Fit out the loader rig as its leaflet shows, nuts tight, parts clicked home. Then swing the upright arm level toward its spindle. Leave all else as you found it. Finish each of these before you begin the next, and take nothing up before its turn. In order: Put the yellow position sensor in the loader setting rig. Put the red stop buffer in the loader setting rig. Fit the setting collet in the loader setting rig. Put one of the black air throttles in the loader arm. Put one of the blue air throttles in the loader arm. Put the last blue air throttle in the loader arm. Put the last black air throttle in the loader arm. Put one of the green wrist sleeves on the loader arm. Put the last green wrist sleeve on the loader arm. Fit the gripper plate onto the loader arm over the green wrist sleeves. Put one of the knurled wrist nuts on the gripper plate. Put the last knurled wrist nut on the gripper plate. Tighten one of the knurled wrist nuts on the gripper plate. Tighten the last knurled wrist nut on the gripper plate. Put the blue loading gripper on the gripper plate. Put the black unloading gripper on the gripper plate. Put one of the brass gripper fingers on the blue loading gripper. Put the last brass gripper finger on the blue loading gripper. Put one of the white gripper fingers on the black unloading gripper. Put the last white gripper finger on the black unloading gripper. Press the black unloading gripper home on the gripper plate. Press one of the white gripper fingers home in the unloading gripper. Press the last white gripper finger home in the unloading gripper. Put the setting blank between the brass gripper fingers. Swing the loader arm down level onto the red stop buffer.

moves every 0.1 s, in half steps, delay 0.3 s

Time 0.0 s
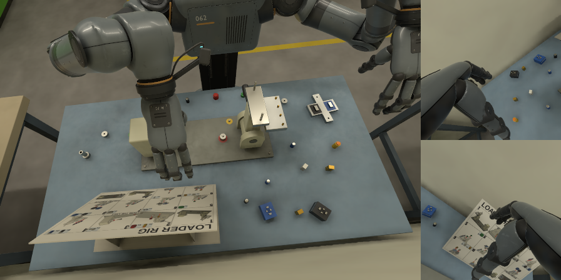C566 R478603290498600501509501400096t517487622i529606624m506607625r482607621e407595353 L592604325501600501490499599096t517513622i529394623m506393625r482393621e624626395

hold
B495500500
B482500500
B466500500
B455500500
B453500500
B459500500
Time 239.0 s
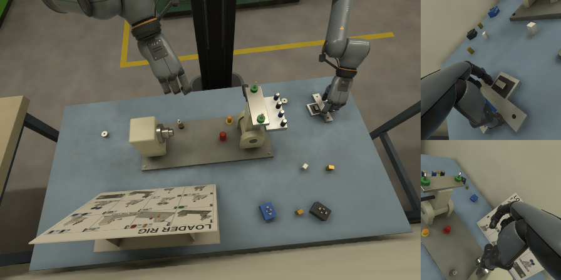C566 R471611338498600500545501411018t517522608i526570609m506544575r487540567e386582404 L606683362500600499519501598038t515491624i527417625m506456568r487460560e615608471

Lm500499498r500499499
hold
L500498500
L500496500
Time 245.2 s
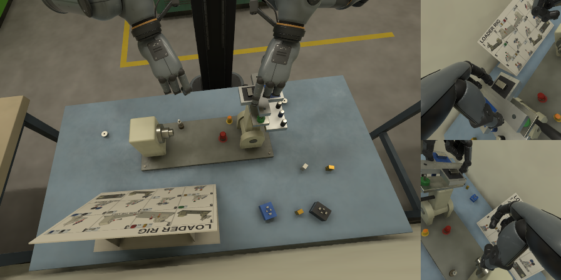C566 R471611338498600500545501411018t517522608i526570609m506544575r487540567e386582404 L529613332500600499531501595038t516491624i527418625m506455564r486457557e604595409

L501496503
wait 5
L500500500
L500502500503498499500
L498502499
L498502499500500500500
L499502502
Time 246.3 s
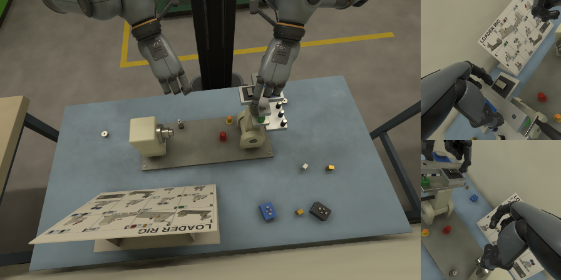C566 R471611338498600500545501411018t517522608i526570609m506544575r487540567e386582404 L529613332500600500530500595038t516491624i527418625m506455564r486457557e604595409

L501502503
L501502503
L499504502t504479498i498521497
L499504502
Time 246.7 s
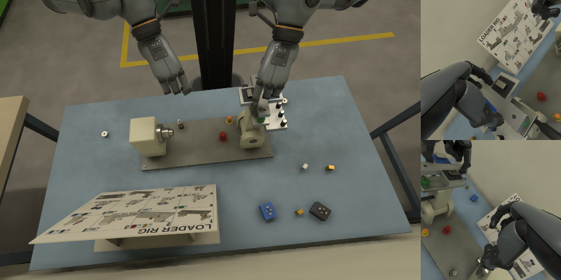C566 R471611338498600500545501411018t517522608i526570609m506544575r487540567e386582404 L529614332500600500530500595038t516491624i527418625m506455564r486457557e604596409

L500504500
L500504500
L499504502
L501506503
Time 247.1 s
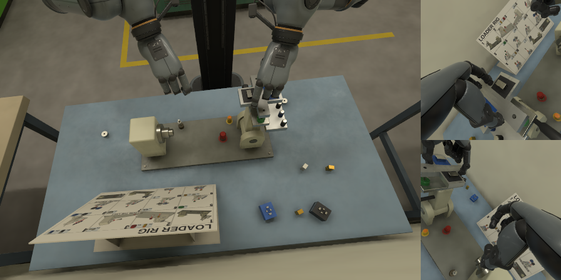C566 R471611338498600500545501411018t517522608i526570609m506544575r487540567e386582404 L529615332500600500530500595038t516491624i527418625m506455564r486457557e604596410

L501506503
L500508500
L500508500
L501508503
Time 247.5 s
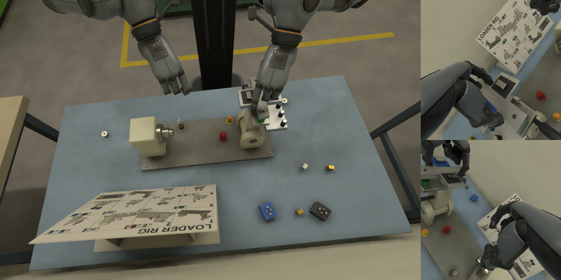C566 R471611337498600500545501411018t517522608i526570609m506544575r487540567e386582404 L529617332500600500530500595038t516491624i527417625m506455564r486457557e604597410

L501508503
L499506502
L499504502
L501504503
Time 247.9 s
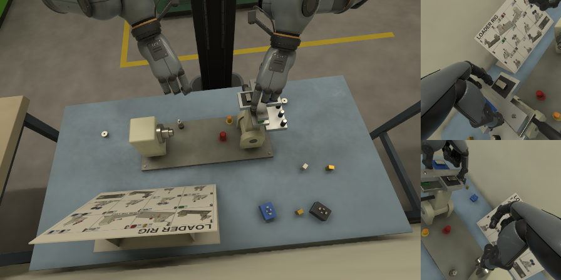C566 R471611337498600500545501411018t517522608i526570609m506544575r487540567e386582404 L529619332500600500530500595038t516491624i527417625m506455564r486457557e604598411

L501504503
L499502502
L499502502
hold
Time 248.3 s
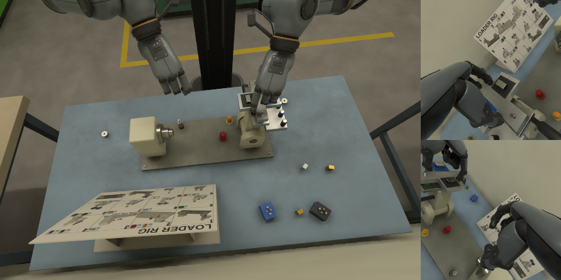C566 R471611337498600500545501411018t517522608i526570609m506544575r487540567e386582404 L529621332500600500530500595038t516491624i527417625m506455564r486457557e604598411

hold
L500502500t502489499i499511499
Lt500501500i500501500
Li500499500
Lt500501500i500498500
Lt500502500i500498500
Lt500503500i500497500
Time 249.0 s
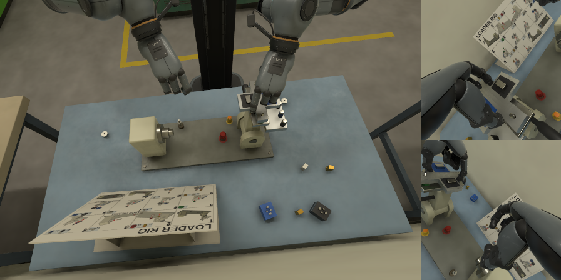C566 R471611338498600500545501411018t517522608i526570609m506544575r487540567e386582404 L529621332500600500530500595040t515492623i527416625m506455564r486457557e604598411

Lt501507500i501493500m500501504r500501504
Lm500501507r500501505
Lm500501507r500501505
Lm500500506r500501505
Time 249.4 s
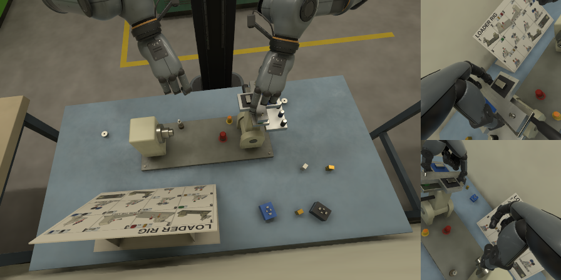C566 R471611338498600500545501411018t517522608i526570609m506544575r487540567e386582404 L529621332500600500530500595045t516495624i527412625m506455565r486457558e604599411

Lm500500504r500501504
Lm500500503r500501504
hold
hold
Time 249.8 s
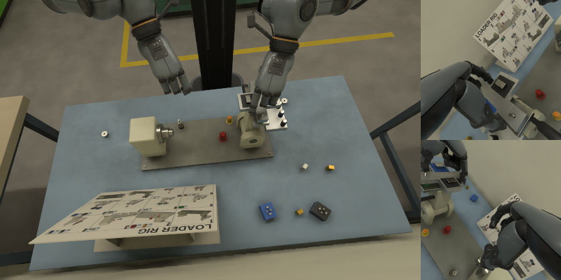C566 R471611338498600500545501411018t517522608i526570609m506544575r487540567e386582404 L529621332500600500530500595050t516499624i528408625m506456573r487459564e604599411

L499496502
L499490502
L502478501
L504472500
L514468504
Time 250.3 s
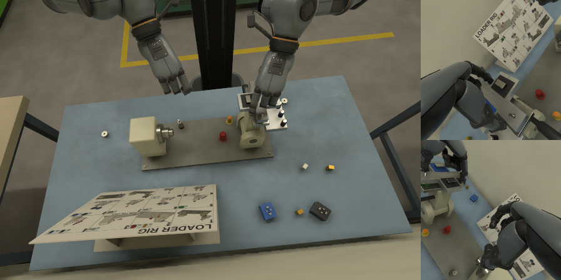C566 R471611338498600500545501411018t517522608i526570609m506544575r487540567e386582404 L529621332500600500530500595051t516499624i528408625m506457575r487459567e604598411

L530468508
L554470515
L573472521e546474548
L581476524
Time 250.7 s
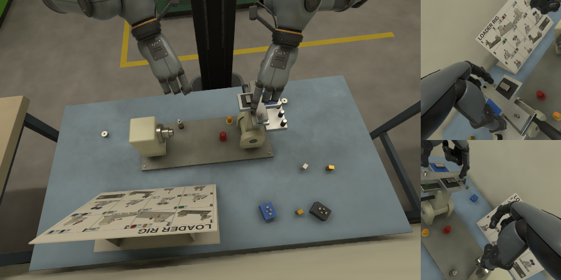C566 R471611338498600500545501411018t517522608i526570609m506544575r487540567e386582404 L531615332500600500530500595051t516499624i528408625m506457575r487459567e606595412

L578478522
L557484517
L536488509
hold
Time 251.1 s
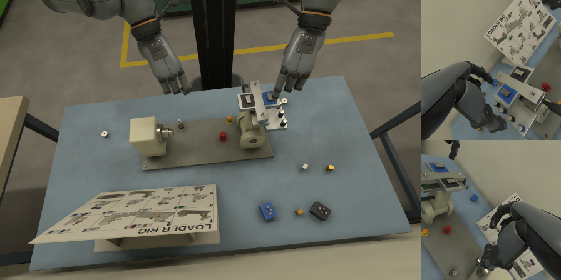C566 R472611338498600500545501411018t517522608i526570609m506544575r487540567e386582404 L546609337500600500530500595051t516500624i528408625m506457575r487459567e616590423

L504498500
hold
hold
Li500499500
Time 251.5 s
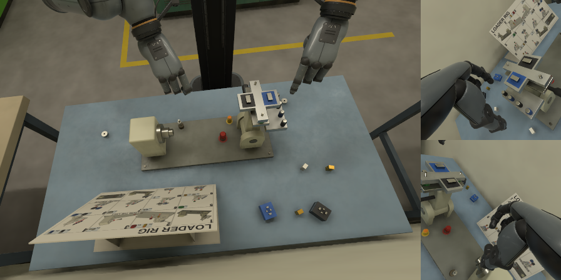C566 R471611338498600500545501411018t517522608i526570609m506544575r487540567e386582404 L553607338500600500530500595051t516500624i528408625m506457575r487459567e618589426

Lt500503500i500496500
Lt501508500i501491500
Lt501511499i501489499
Lt501510498i501491499
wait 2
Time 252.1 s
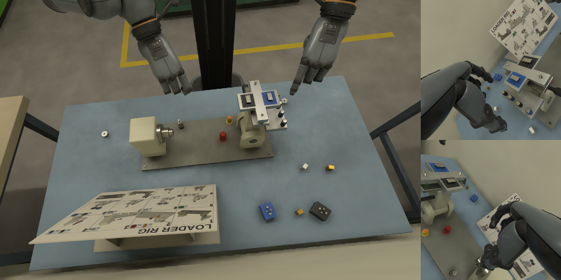C566 R471611338498600500545501411018t517522608i526570609m506544575r487540567e386582404 L553607338500600500530500595060t517505624i528401625m506457575r487459567e618589426

hold
hold
hold
hold
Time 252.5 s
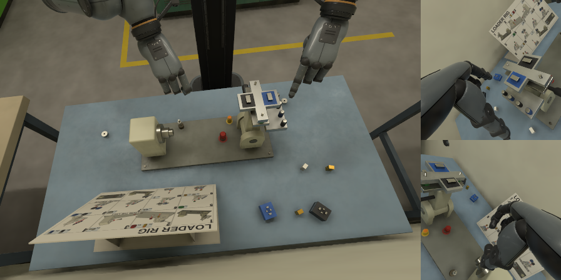C566 R471611338498600500545501411018t517522608i526570609m506544575r487540567e386582404 L553607338500600500530500595070t517513622i529396624m506457575r487459567e618589426

hold
R488502500500504500500t500498500i500502501 L502504504500504500500t500488502i500506501
R471504502500508500500 L507510508500508500500t500483501i499511501
R445508503500516500500i500502500 L513518514500514500500t500483496i499510500
R425510503500522500500 L519526520500520500500t500487490i500507498
R410512504500526500500e463470564 L523532525500526500500t500488485i500507493
R406514503500528500500 L525536528500530500500t500489489i499511486
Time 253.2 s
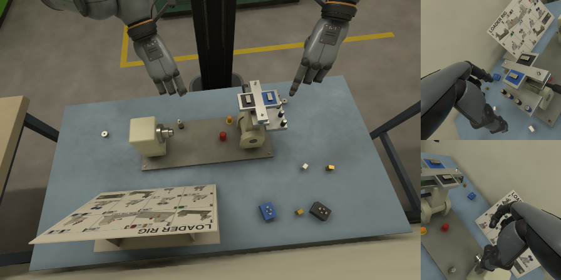C566 R465612338498600500539501408021t517520608i526572609m506544575r487540567e383579409 L555609340500600500536500593048t517497622i528407626m506457575r487459567e619589429

R402516501502530501500 L528538528500530500500t500491494i500512486
R402514501502530501500 L526538527500528500500t500497498i499510491
R406516503500528500500 L525538528500528500500t500498499i500499500
R410522504500528500500e492442551 L525536528501530498500t500494499i500501501m500500499r500500499
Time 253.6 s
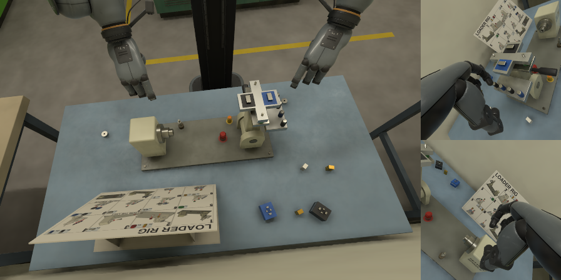C566 R445615338498600501519501402021t517520608i526573609m506544575r487540567e376571423 L560617346501600500555500584027t518482608i527421612m506457575r487459567e623588439

R416534502502526501500 L525536528501530498500t500499500i500503498m500499500r500501500
R419548500501524503500 L526538527502530501500t500496499i499509495m500500498r500500498
R426558501499520502500 L524540526502528501500t500493498i499511495m500500497r500500497
R426564501500520500500e496508519 L522542526501526498500t500502500i500500501m500500501r500500501
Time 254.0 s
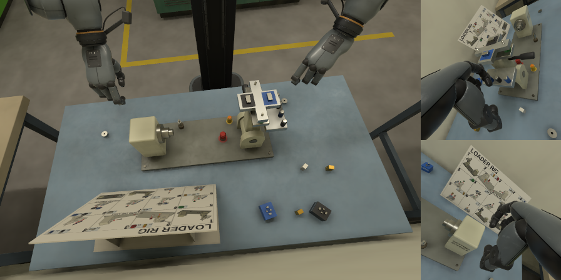C566 R425620339499600501499501400021t517520608i526573609m506544575r487540567e373559434 L565625352501600499572500569021t518478607i527425611m506456574r487460566e624587446

R427568502500520500500 L516550528501522498500r500500502
R427568502500520500500 L509560528500516500500
R428566500499520502500 L503570527i500498500
R428568500499520502500 L500576528
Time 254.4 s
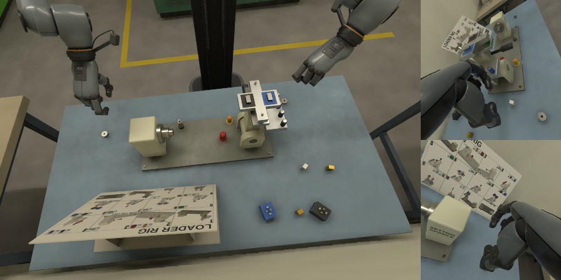C566 R409634339499600502483501401021t517520608i526573609m506544575r487540567e373559438 L570635358501600500584499554019t518478607i526429609m506456574r487460566e625588451

R433566500500518500500 L496578528
R435568501500516500500 L494582527
R447568499499514502500 L495580525
R463566500499508502500 L494574522
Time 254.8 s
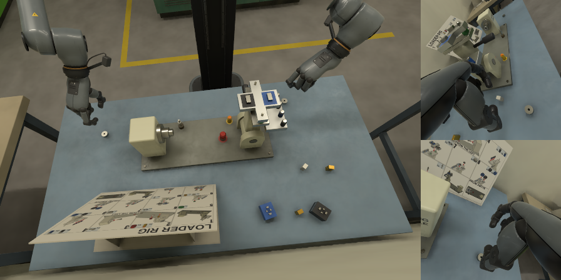C566 R394648339499600502469501405021t517520608i526573609m506544575r487540567e372567440 L570651363501600500586500552022t517480607i526427609m506456575r487460567e623593456

R477566500500504500500e506554501 L495566516
R483564502 L497556512
R485566503 L498552511
R486562501499500502500 L498548508
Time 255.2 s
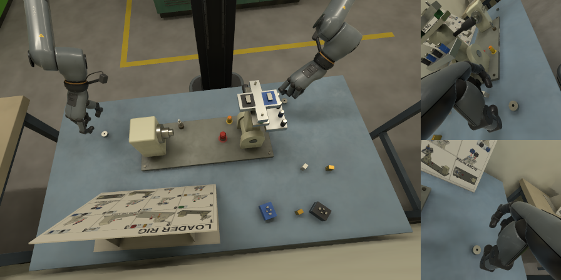C566 R385663339499600502463502407021t517520608i526573609m506544575r487540567e373578440 L569667368501600500586499552022t517480607i526427609m506456575r487460567e621599459

R486560501 L497544505
R487554502 L498536503
R492542502 L498528503
R495526501 L499516502
